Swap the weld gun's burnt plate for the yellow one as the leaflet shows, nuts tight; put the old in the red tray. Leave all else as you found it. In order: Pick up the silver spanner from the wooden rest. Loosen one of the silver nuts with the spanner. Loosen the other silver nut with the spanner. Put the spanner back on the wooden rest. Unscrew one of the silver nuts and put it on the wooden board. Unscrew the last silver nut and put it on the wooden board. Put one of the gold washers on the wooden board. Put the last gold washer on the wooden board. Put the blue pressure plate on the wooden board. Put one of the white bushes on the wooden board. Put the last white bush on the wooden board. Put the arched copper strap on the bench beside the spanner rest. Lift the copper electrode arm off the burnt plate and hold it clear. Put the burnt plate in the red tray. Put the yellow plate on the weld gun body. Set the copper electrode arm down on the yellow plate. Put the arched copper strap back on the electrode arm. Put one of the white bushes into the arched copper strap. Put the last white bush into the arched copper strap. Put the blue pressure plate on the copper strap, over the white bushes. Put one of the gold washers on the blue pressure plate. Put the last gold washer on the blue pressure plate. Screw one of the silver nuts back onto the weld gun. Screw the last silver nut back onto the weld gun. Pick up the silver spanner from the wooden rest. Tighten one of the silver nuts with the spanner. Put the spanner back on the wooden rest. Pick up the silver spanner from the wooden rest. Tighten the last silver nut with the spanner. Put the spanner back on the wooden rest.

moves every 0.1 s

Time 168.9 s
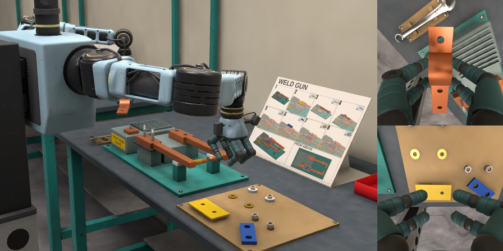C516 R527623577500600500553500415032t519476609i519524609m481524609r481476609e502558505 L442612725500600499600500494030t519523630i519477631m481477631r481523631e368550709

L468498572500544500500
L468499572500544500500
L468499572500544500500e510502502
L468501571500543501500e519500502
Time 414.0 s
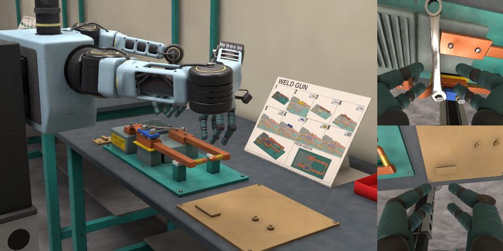C516 R517607585484598492545500411025t519479631i519521632m481520631r481480631e509559515 L482622694488599490566500425040t519527612i519471613m481471614r481528613e413555699

Lt500497497i500507494m500507493r500497496
Lt500497498i500503497m500502497r500498497
Lt500501500i500501500r500500499
Lt500497498i500505498m500505498r500495497
Lt500499500i500501500m500501500r500499500
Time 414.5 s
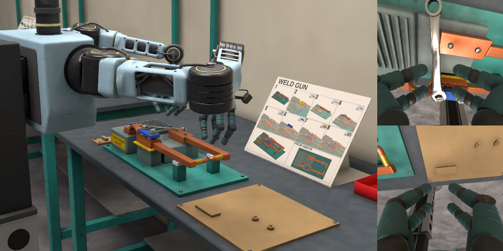C516 R517607585484598492545500411025t519479631i519521632m481520631r481480631e509559515 L482622694488599490566500425030t519523609i519477609m481476609r481524609e413555699

Lt500496498i500506497m500506498r500494498
Lt500500501i500499501m500500501r500500501
hold
Lm500498501
Lt500501500
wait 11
L497505501498499500500
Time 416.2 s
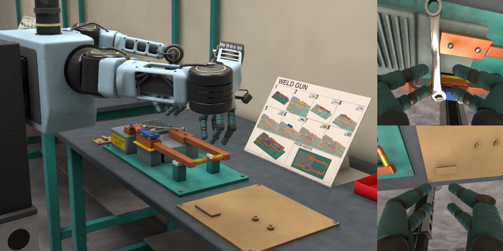C516 R517607585484598492545500411025t519479631i519521632m481520631r481480631e509559515 L482622694488599490566500425030t519523609i519477609m481477609r481523609e413555699

L496511502496498500500
L496516503495497500500
L496517504495497500500
L495517504495497500500
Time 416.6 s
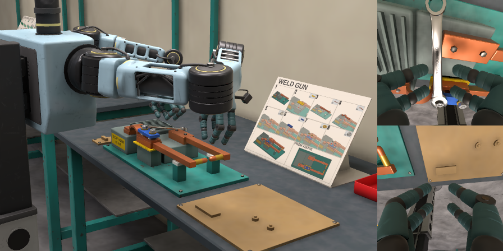C516 R517607585484598492545500411025t519479631i519521632m481520631r481480631e509559515 L481627695488598484568496427030t519523609i519477609m481477609r481523609e412557699

L495515503495497500500
L496511502
hold
hold
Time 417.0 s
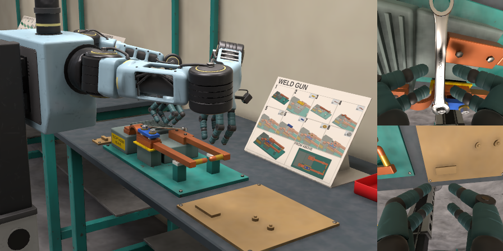C516 R517607585484598492545500411025t519479631i519521632m481520631r481480631e509559515 L481631695488597480570494428030t519523609i519477609m481477609r481523609e412560700

hold
hold
L498504499499500500500
L498508498
L498510498
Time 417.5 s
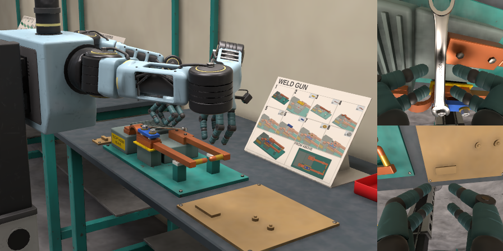C516 R517607585484598492545500411025t519479631i519521632m481520631r481480631e509559515 L480632695488597479570493429030t519523609i519477609m481477609r481523609e412561700

L498509498
L498506498
hold
hold
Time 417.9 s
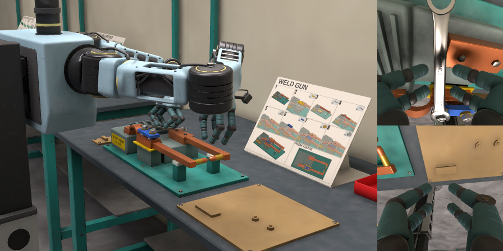C516 R517607585484598492545500411025t519479631i519521632m481520631r481480631e509559515 L480634694488597479570493428030t519523609i519477609m481477609r481523609e412562699

Lt500495500i500505500m500505500r500495500
hold
Lt500495500i500505500m500505500r500495500
Lt500495500i500505500m500505500r500495500
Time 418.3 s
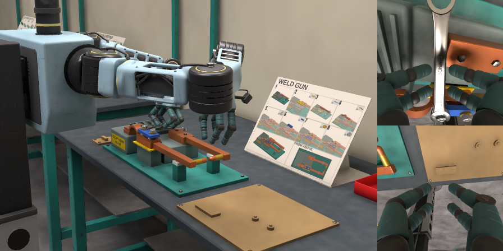C516 R517607585484598492545500411025t519479631i519521632m481520631r481480631e509559515 L480634694488597479570493428020t519518609i519482609m481482609r481518609e412562699

Lt500495500i500505500m500505500r500495500
Lt500495500i500505500m500505500r500495500
Lt500495500i500505500m500505500r500495500
Lt500495500i500505500m500501500r500495500
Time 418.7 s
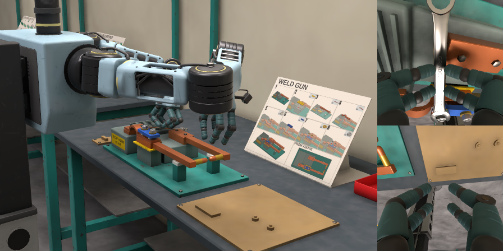C516 R517607585484598492545500411025t519479631i519521632m481520631r481480631e509559515 L480634695488597479570493428009t519512609i519487609m481486609r481513609e412562699

Lt500495500i500503500r500495500
Lt500499500i500501500m500501500r500499500
Lt500499498i500504497m500504498r500498498
Lt500498497i500506495m500505497r500497497
hold
Lm500504498
Li500505497
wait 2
Lt500496497i500508494m500506496r500494496
Lt500494495i500511492m500509494r500491494
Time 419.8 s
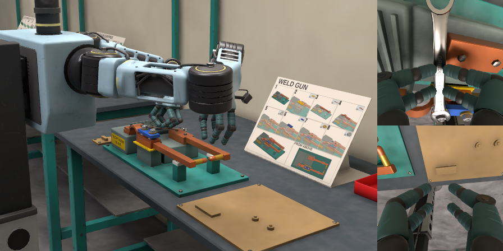C516 R517607585484598492545500411025t519479631i519521632m481520631r481480631e509559515 L480634695488597479570493429007t519511609i519488610m481487609r481511609e412562699

L499497500503499498500
L499495500506500496500
L499492501508500495500
L499491501509500495500
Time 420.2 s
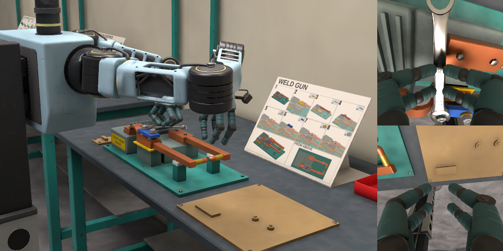C516 R517607585484598492545500411025t519479631i519521632m481520631r481480631e509559515 L480633695492599485569495428007t519511609i519488610m481487609r481511609e410561701

L499491501509500495500
L499491500510500495500
L499492500509500495500
L499492500509500495500
